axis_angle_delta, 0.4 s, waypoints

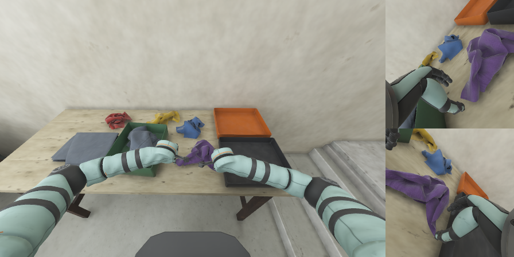R 453 -112 864, 0 0 -100, 99 -17 0, 52, tips 13 7 105, 18 72 105, 4 72 105. L 487 89 863, 0 0 -100, -100 0 0, 52, tips 13 -7 105, 18 -72 105, 4 -72 105. Base. Head 0 40. Camera 116 0 1429, 71 0 -70, 0 -100 0

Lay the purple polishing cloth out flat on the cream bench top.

right position: 0.1 0.3 -5.0; rotation: 0.58 -0.68 0.44 0.2; gripper: 5.2; thumb: 0.0 0.0 0.0; index: 0.0 0.0 0.0; middle: 0.0 0.0 0.0
left position: 0.5 0.0 -5.2; rotation: -0.49 -0.86 -0.15 0.1; gripper: 5.2; thumb: 0.0 0.0 0.0; index: 0.0 0.0 0.0; middle: 0.0 0.0 0.0
